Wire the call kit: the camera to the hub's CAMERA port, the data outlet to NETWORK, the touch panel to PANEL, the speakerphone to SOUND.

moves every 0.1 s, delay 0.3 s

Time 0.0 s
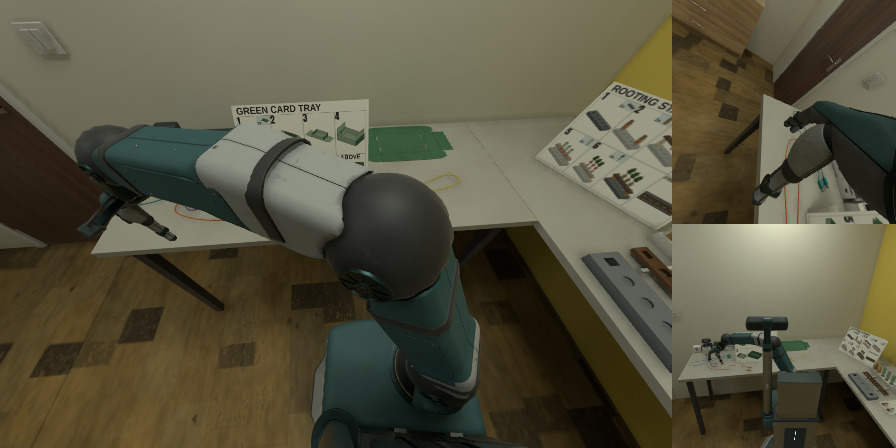C554 R399600322500600500409500541096t515488623i521606624m504606625e508539277 E504554

hold
R500499500
R500495500e500495500
R500490500e500490500
R501485500e500484500
R501482500e500481500
R500477500e500478500
R500473500e500477500
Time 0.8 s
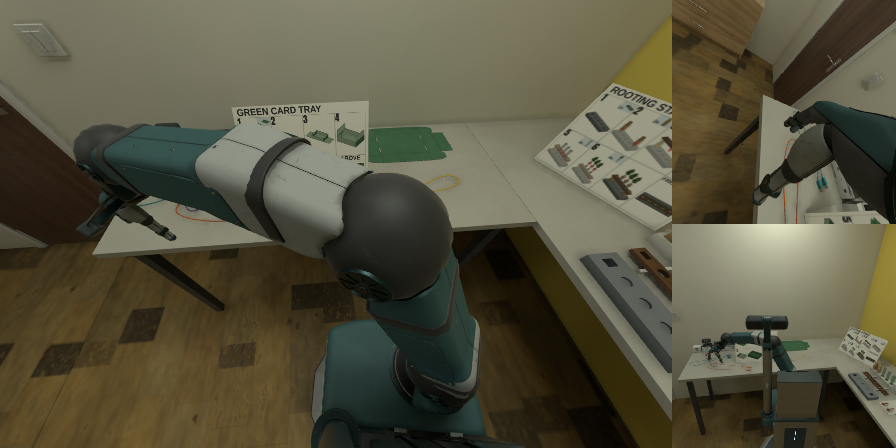C554 R399600322500600500409500541096t515488623i521606624m504606625e508539277 E504554

R500472500e500477500
R500475500e500477500
R500476500e500477500
R500477500e500477500
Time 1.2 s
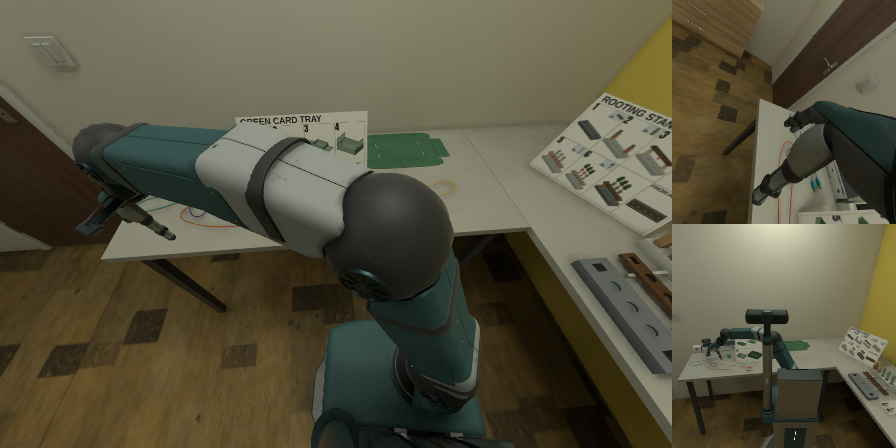C554 R399600322500600500409500541096t515488623i521606624m504606625e508539277 E504554

R500476500e500477500
R501478500e500477500
R500478500e500477500
R500477500e500477500
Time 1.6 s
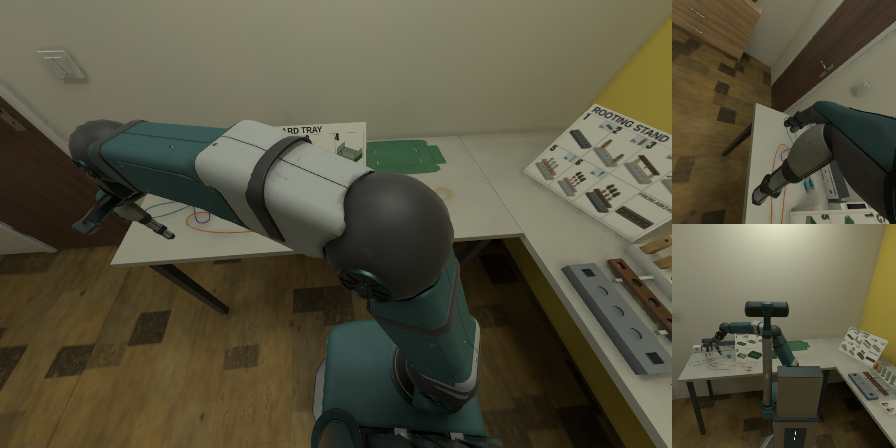C554 R399599322500600500409500541096t515488623i521606624m504606625e508539277 E504554

R500476500e500477500
R501477500e500477500
R501478500e500478500
R500479500e500479500
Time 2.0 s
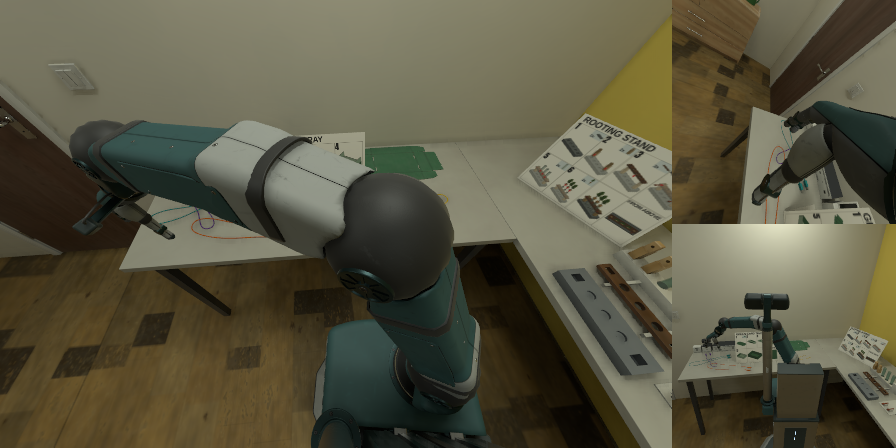C554 R399599322500600500409500541096t515488623i521606624m504606625e508539277 E504554

R500478500e500479500
R500478500e500479500
R500479500e500479500
R500479500e500479500
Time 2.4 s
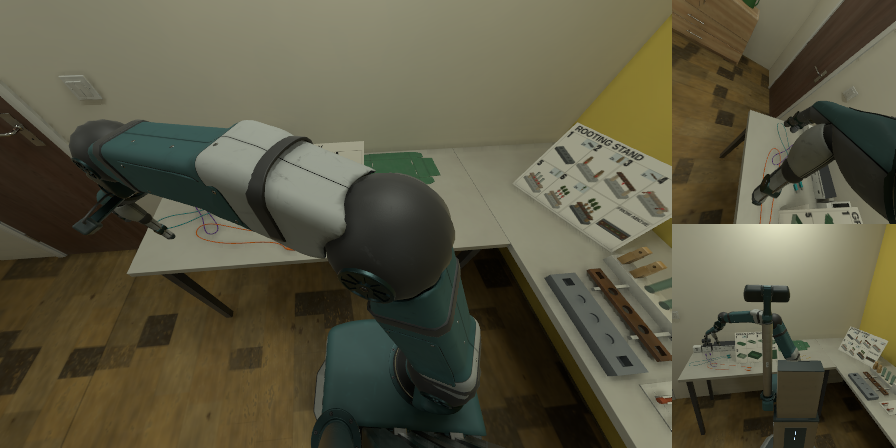C554 R399599322500600500409500541096t515488623i521606624m504606625e508539277 E504554

R500480500e500478500
R501478500e500478500
R501479500e500478500
R500478500e500478500
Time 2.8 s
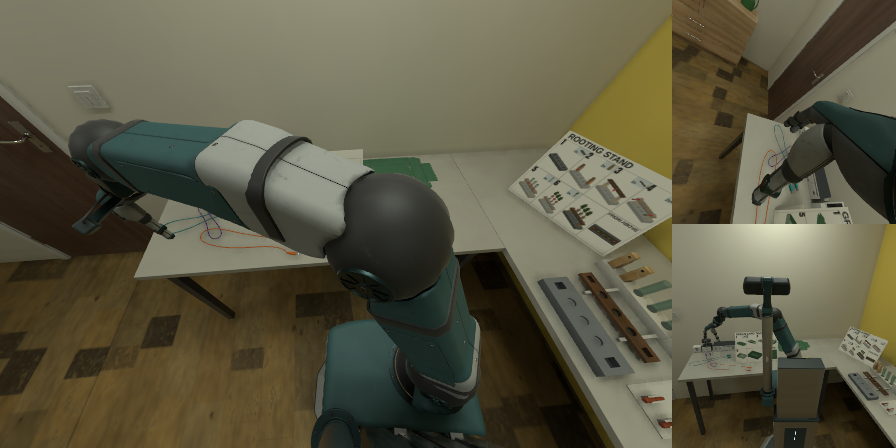C554 R399599322500600500409500541096t515488623i521606624m504606625e508539277 E504554

R500479500e500478500
R500481500e500479500
R500486500e500481500
R500492500e499487500
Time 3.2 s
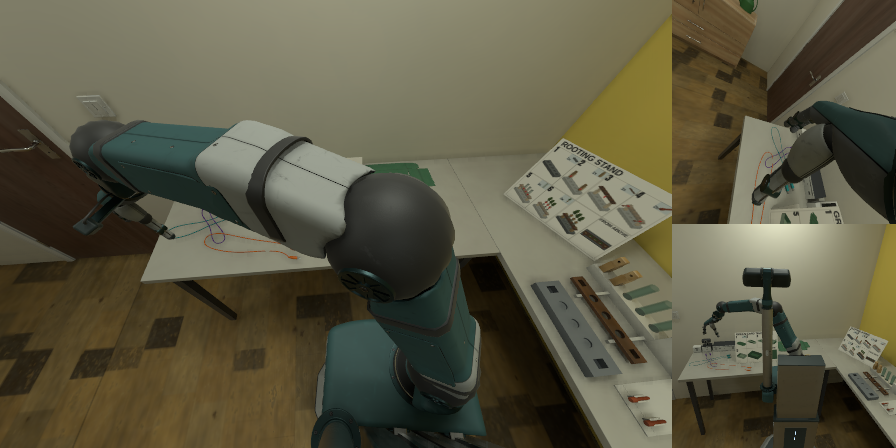C554 R399599322500600500409500541096t515488623i521606624m504606625e508539277 E504554

R501497500
hold
hold
hold
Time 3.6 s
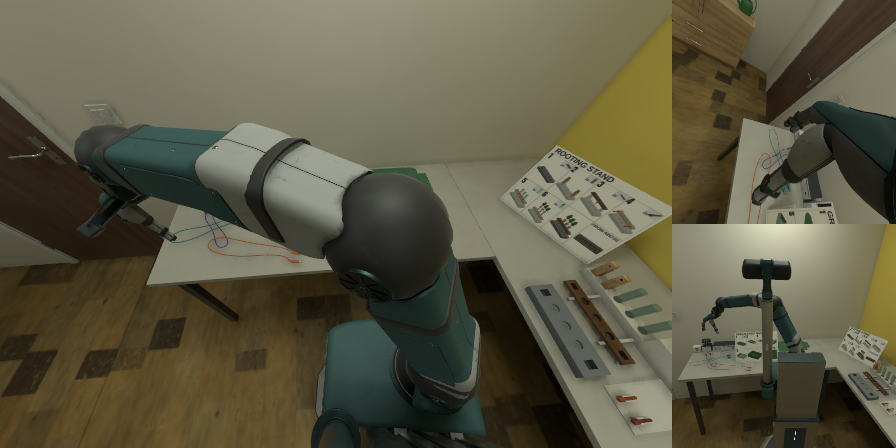C554 R399601322500600500409500541096t515488623i521606624m504606625e507539277 E504554

R500499500
Rt500507501i500499500m500491500
Rt499516502i501493502m500479501
Rt499530503i500492502m500480501
Rt499536501i500490502m499483501
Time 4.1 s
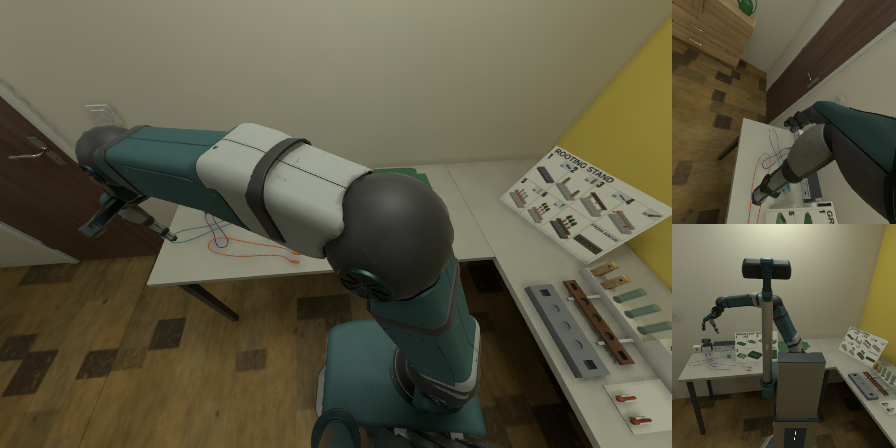C554 R399601322500600500409500541096t515488623i521606624m504606625e508539277 E504554

Rt500530500i500493501m500480496
Rt501523498i500494500m501480495
Ri500494500m501481494
Ri500494500m501482492
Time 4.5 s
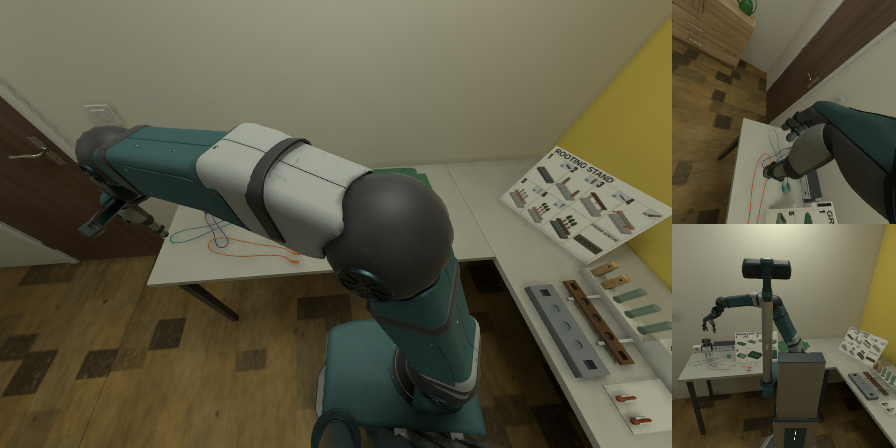C554 R399601322500600500409500541051t514522626i521595627m504582626e508539277 E504554

Ri500493499m500483490
Ri500494499m500484489
Ri500496499m500486488
Rm500487487
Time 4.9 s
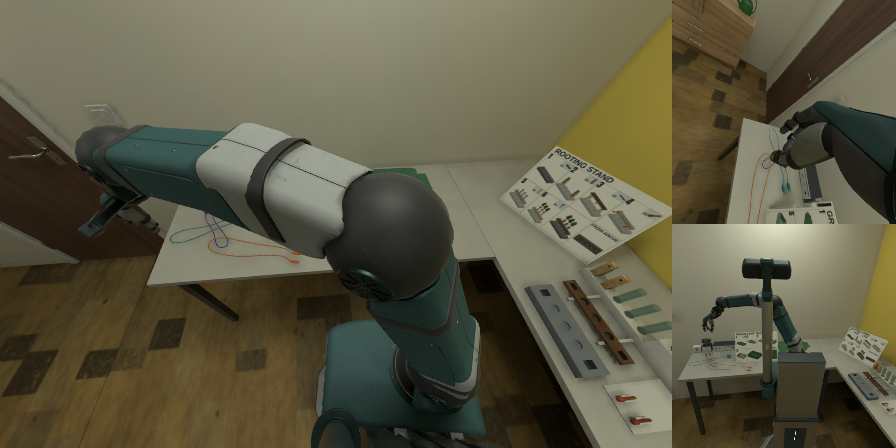C554 R399601322500600500409500541018t515539625i521587627m505556617e508539277 E504554

Rm500488486
Rm501490486
Rm501491486 B501500496
Rm501492486 B503500489
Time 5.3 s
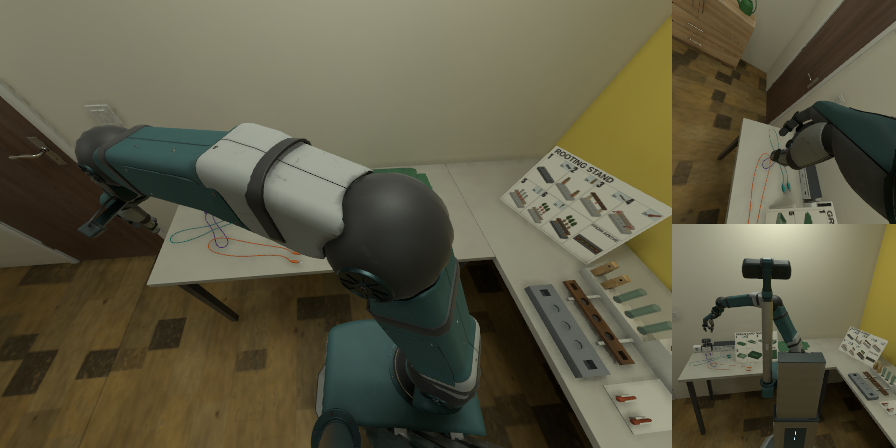C554 R399601322500600500409500541007t516538625i521582626m505538602e508539277 E504554

Rm500495488 B505500480
Rm500497489 B507500472
R501500501m500499491 B508500465
Rm500500492 B510500458
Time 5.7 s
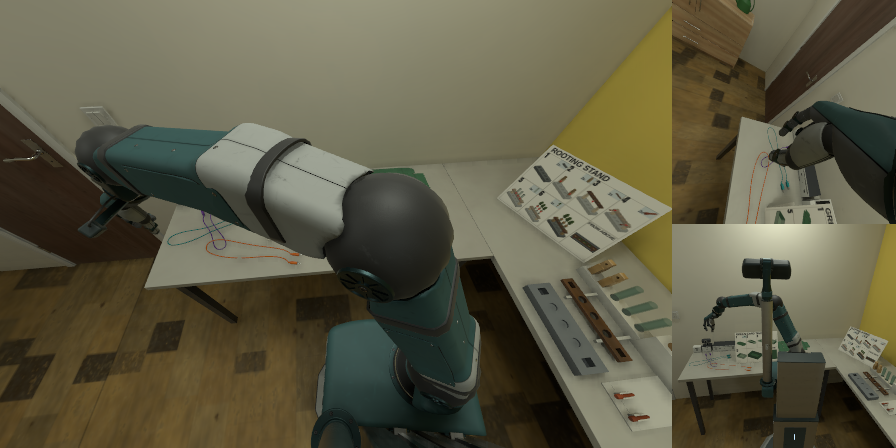C554 R399600322500600500409500541003t517538625i521582626m505530589e508539277 E504554

Rm500500492 B512499451
Rm501501493 B514499444
R501500502m501502494 B515499439
Rm500502494 B516499434
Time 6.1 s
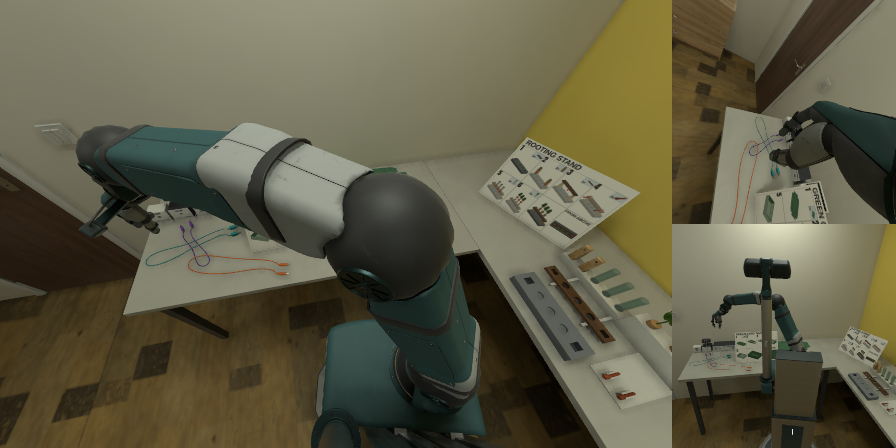C554 R400601322500600500409500541002t516538625i521582626m505530581e507539276 E504554

Rm500502494 B518499428
Rm500502494 B519499424
Rm500503494 B520499420
R501499501m500503495 B520498416
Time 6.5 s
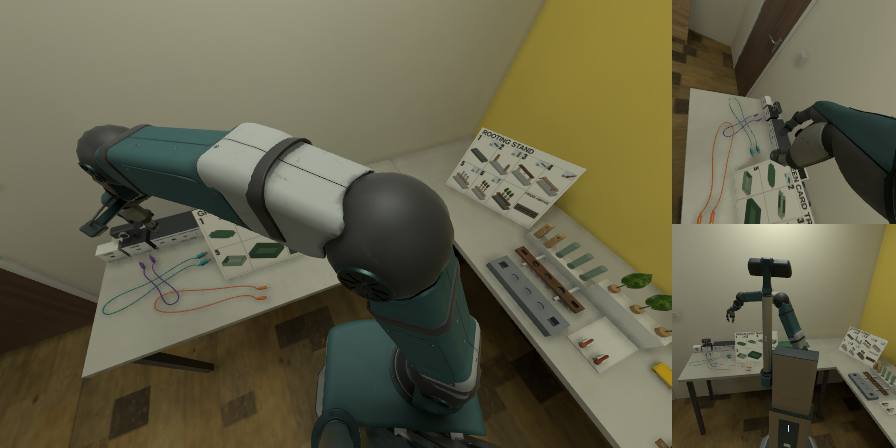C554 R400601322500600500409500541003t516539625i521582626m505532575e507539275 E504554

Rm500504496 B521498413
Rm500504496 B522498413
Rm500504497 B522498412
B522498412
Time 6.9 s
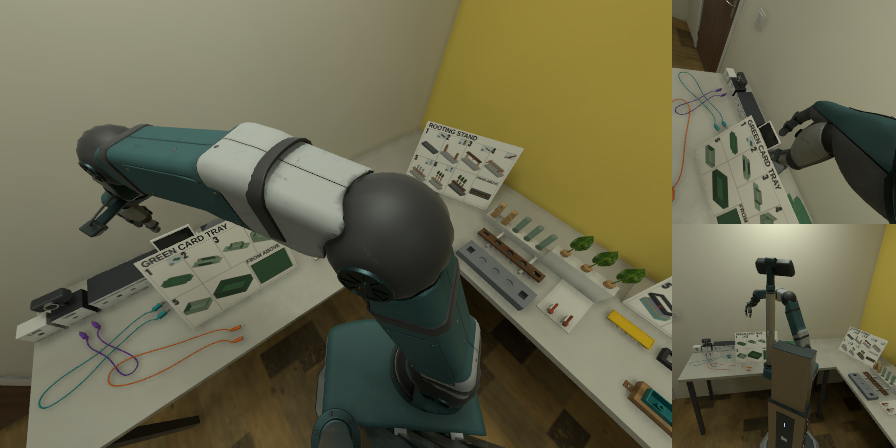C554 R400600322500600500409500542005t515539625i521582626m505536568e507539275 E504554

B522498412
B522498413
B521498414
B520498418
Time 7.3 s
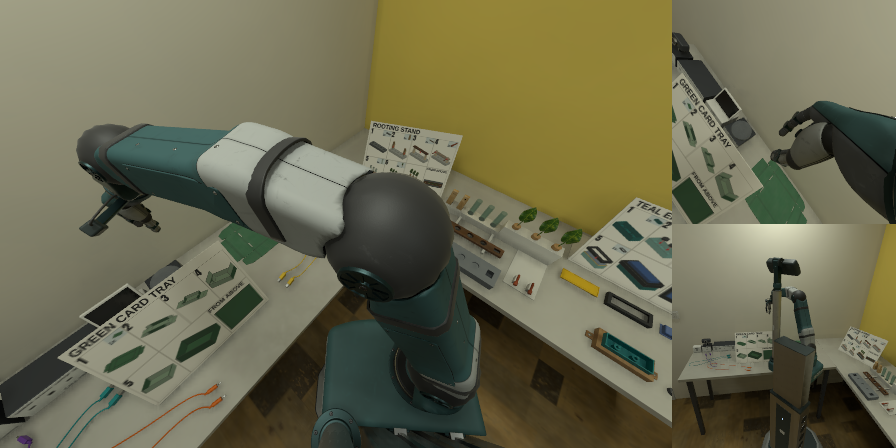C554 R400600322500600500409500542007t515539625i521582626m505541564e508539277 E504554

B520498420
B519498424
B518498428
R500500500 B516499434
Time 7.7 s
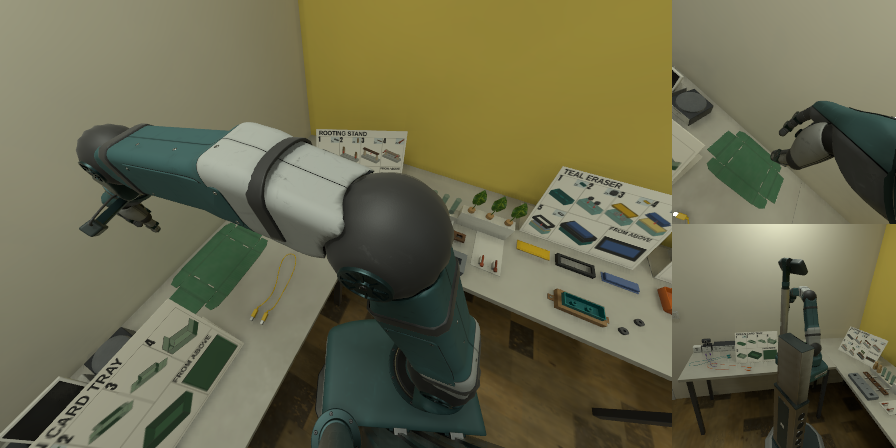C554 R400600322500600500409500542007t515539625i521582626m505541564e507539275 E504554

B515499439
B514499445
B512499450
R501500500 B510499458
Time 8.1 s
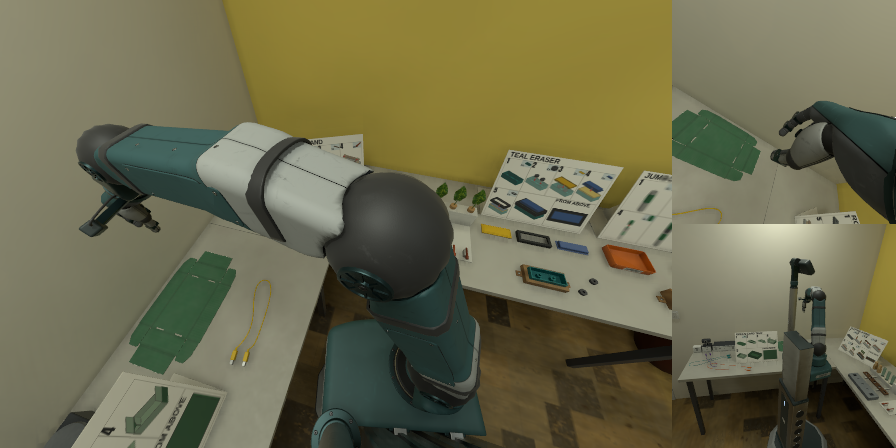C554 R399601322500600500409500542007t515539625i521582626m505541564e507539275 E504554

B508499465
R500499498 B507499473
B505499480
B503499488
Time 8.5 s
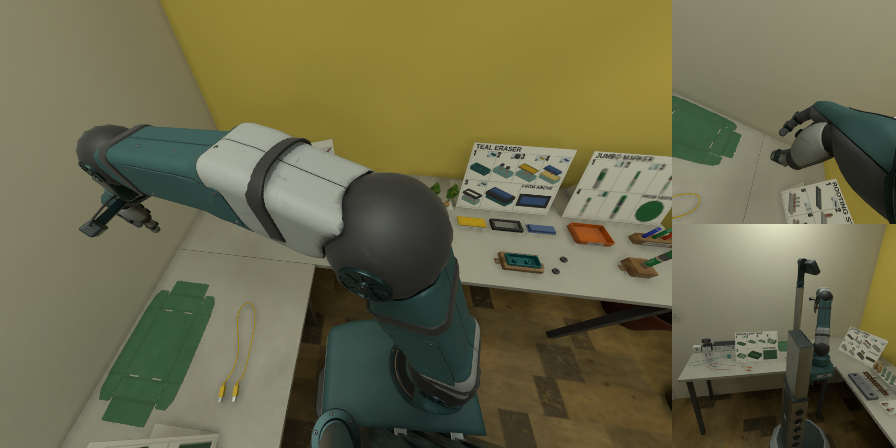C554 R399601322500600500409500541007t515539625i521582626m505541564e507539276 E504554

R500500499
B497499499
B492499499
B487499498
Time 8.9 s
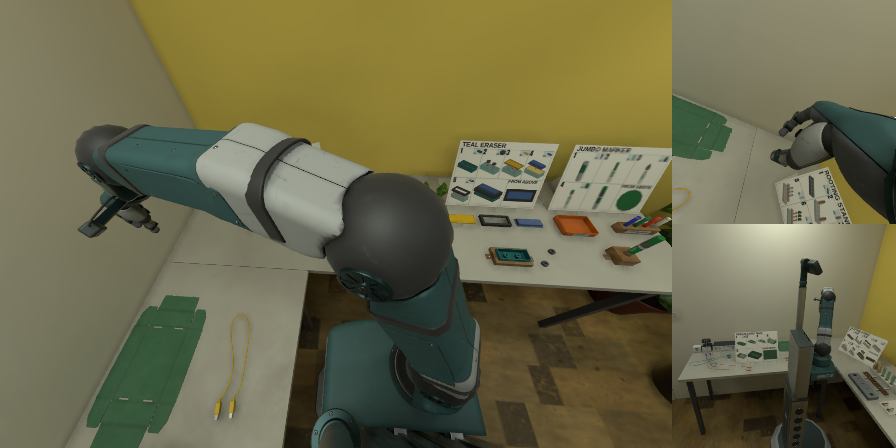C554 R399600322500600500409500541007t515539625i521582626m505541564e508539276 E504554

B482499497
B477499497
B473500496
B468500494
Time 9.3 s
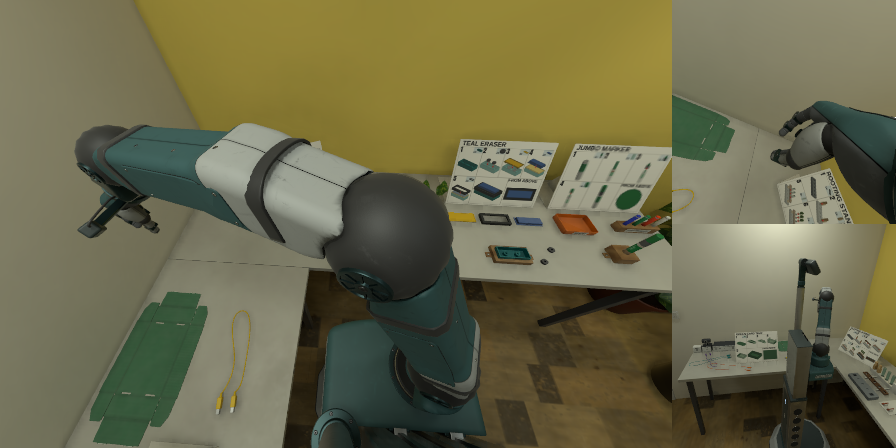C554 R399601322500600500409500541007t515539625i521582626m505541564e508539278 E504554

B464500494
B459500495
B455500495
B450500495
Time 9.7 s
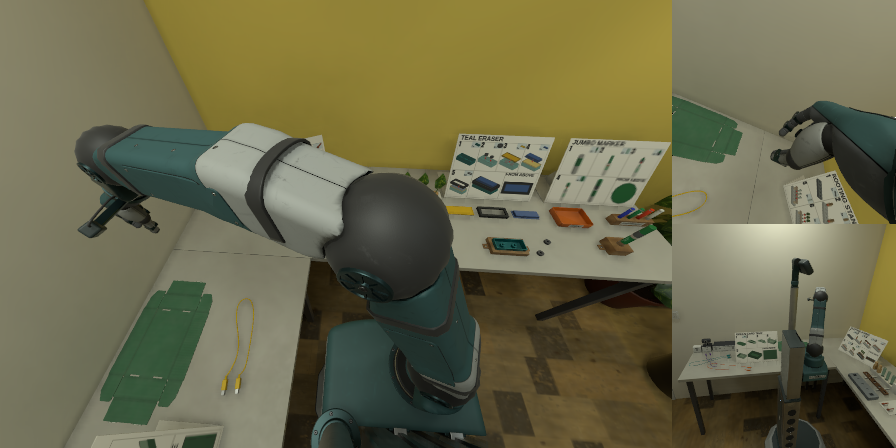C555 R399601322500600500409500541007t515539625i521582626m505541564e508539278 E504554

B447501495
B444501495
B440501497
B436501498
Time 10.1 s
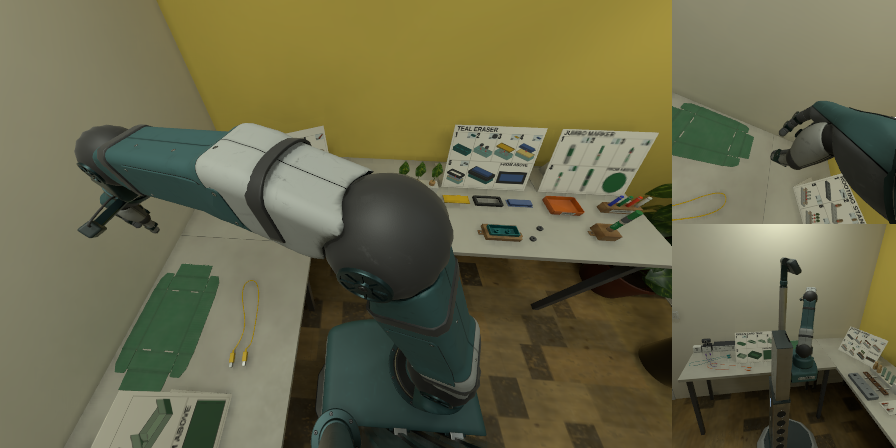C554 R399601322500600500409500541007t515539625i521582626m505541564e508539279 E504554

B433501498
B431501499
B429501500
B427501501
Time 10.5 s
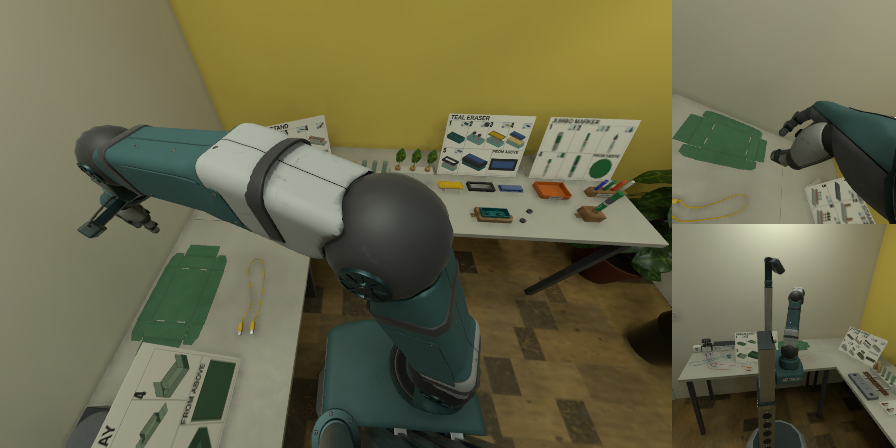C554 R399601322500600500409500541007t515539625i521582626m505541564e508539280 E504554

B425501501
B423501502
B421500502
B421500502
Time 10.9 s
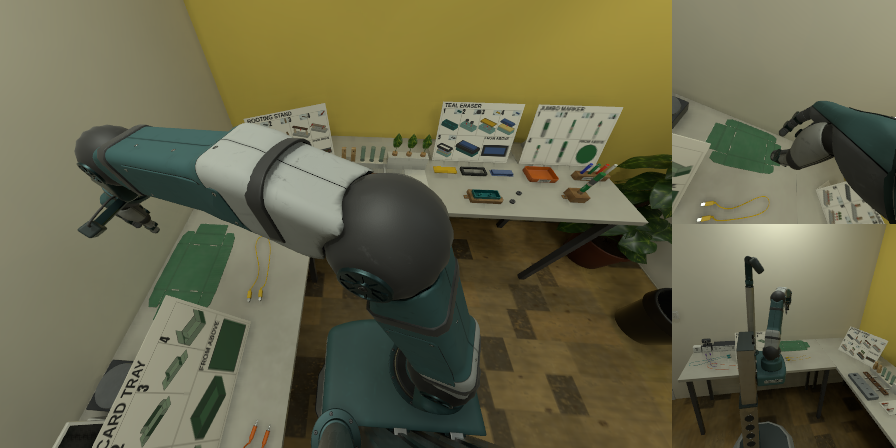C554 R399601322500600500409500541007t515539625i521582626m505541564e508539277 E504554

B420500501
B420500500
B420500501
B420500501
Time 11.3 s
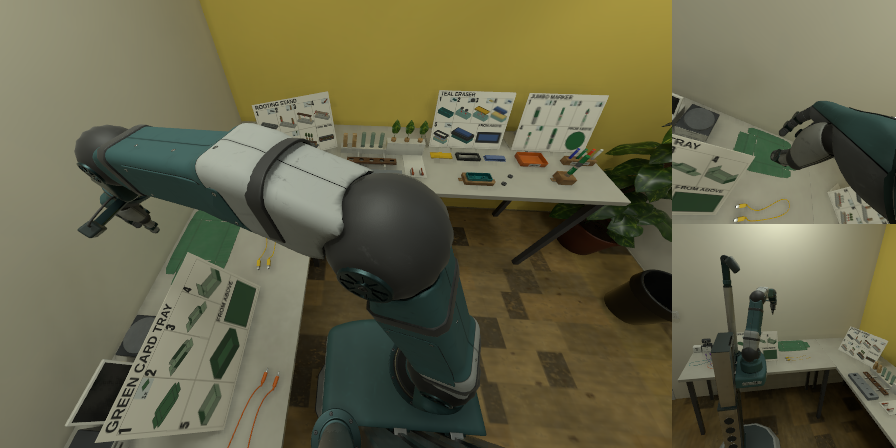C554 R399601322500600500409500541007t515539625i521582626m505541564e508539281 E504554

B421500500
B422500500
B423500500
B424500501
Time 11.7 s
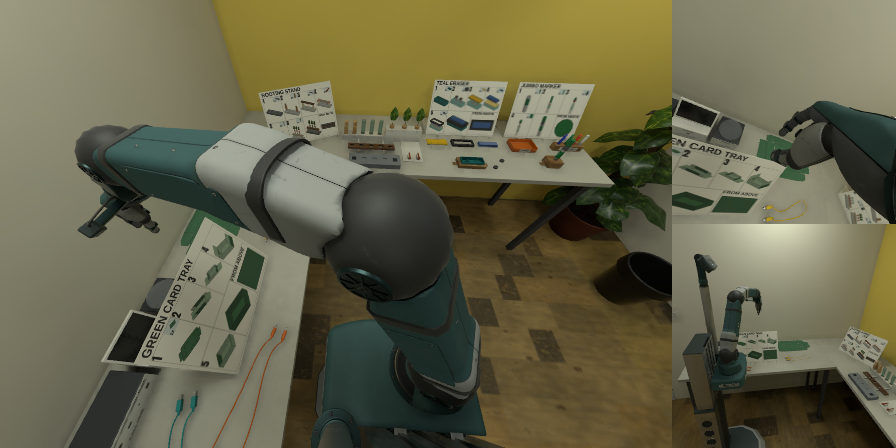C554 R399601322500600500409500541007t515539625i521582626m505541564e508539281 E504554

B426500501
B428500500
B431500500
B434500500
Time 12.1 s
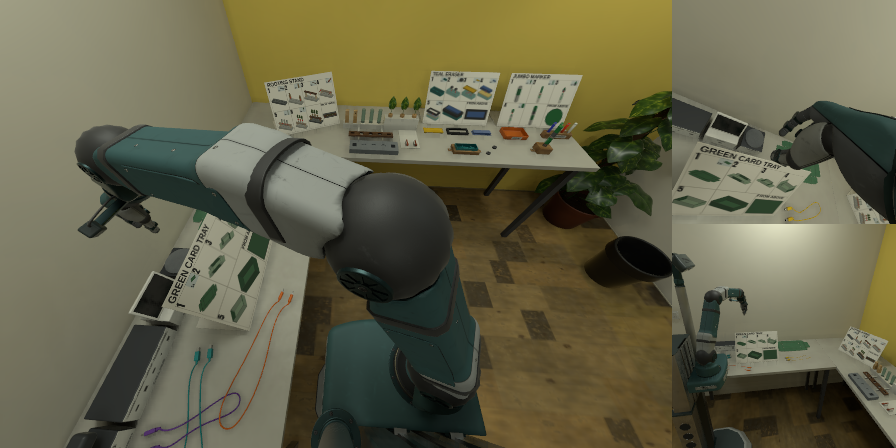C554 R399600322500600500409500541007t515539625i521582626m505541564e508539281 E504554

B437500500
B440500500
B443500500
B447500501
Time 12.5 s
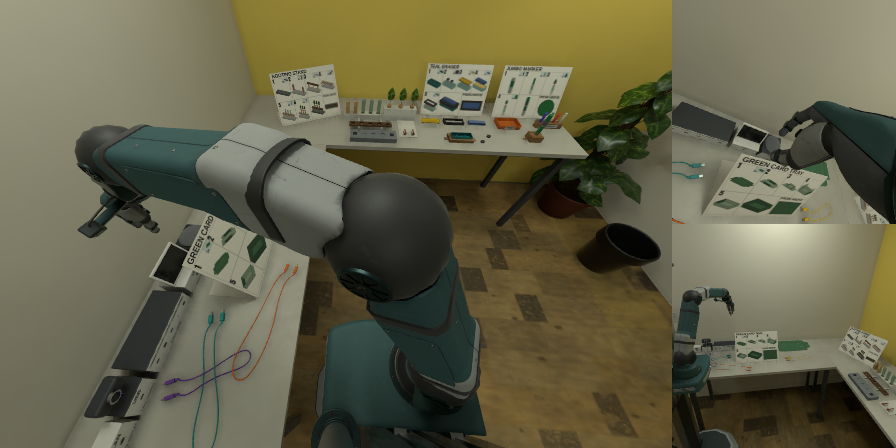C554 R399600322500600500409500541007t515539625i521582626m505541564e508539280 E504554

B451500500
B455500500
B459500500
B463500500
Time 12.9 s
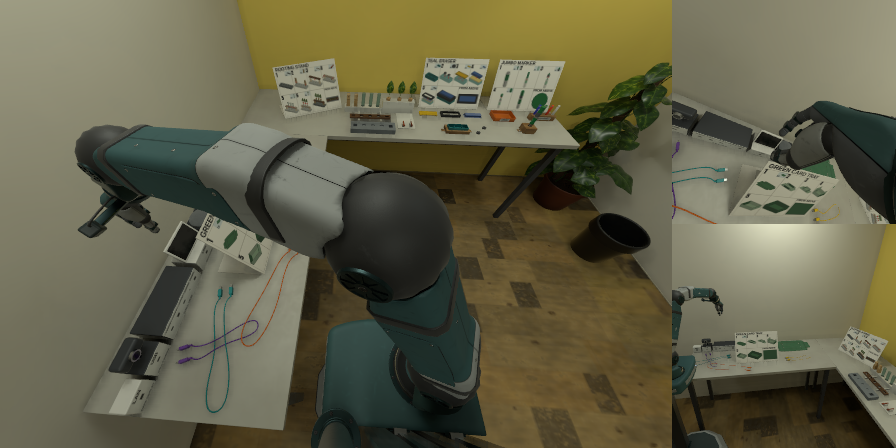C554 R399600322500600500409500541007t515539625i521582626m505541564e508539280 E504554

B468500500
B473500500
B477500500
B482500500
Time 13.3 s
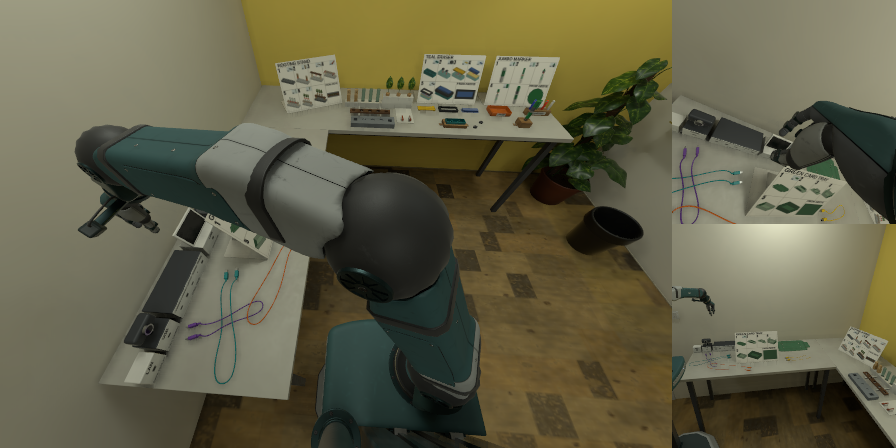C554 R399600322500600500409500541007t515539625i521582626m505541564e508539279 E504554

B487500500
B492500501
hold
hold
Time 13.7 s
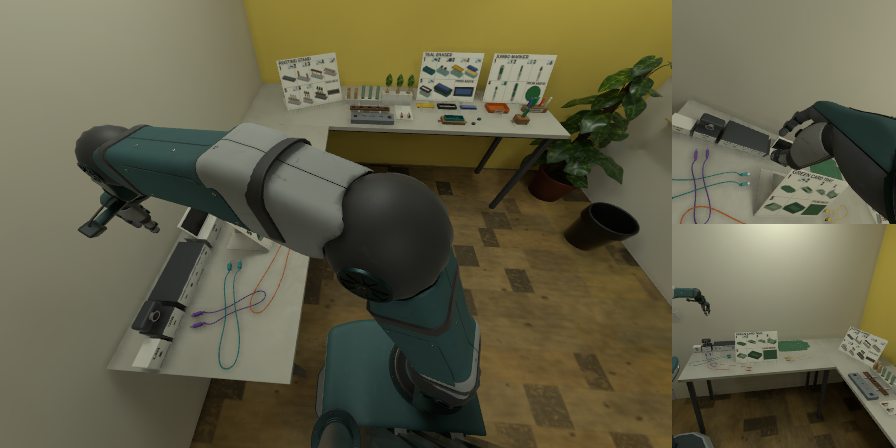C554 R399600322500600500409500541007t515539625i521582626m505541564e508539277 E504554

hold
hold
hold
E502500
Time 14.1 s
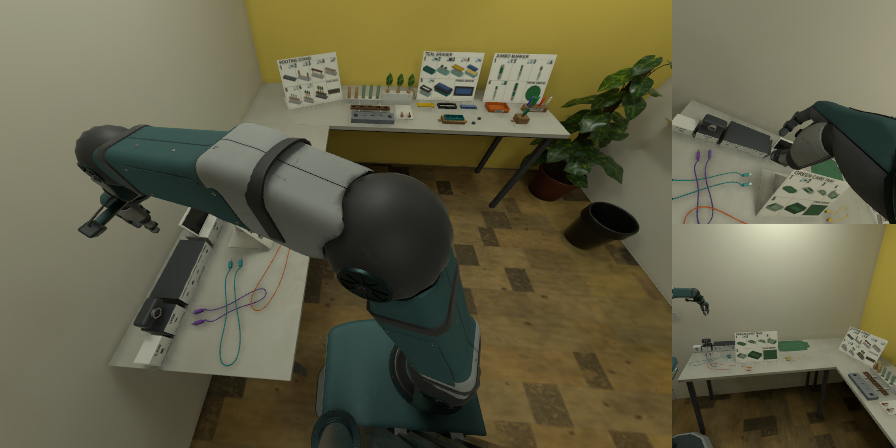C554 R399601322500600500409500541007t515539625i521582626m505541564e508539277 E504554

E515500
E539500
E569500
E600500
E628500
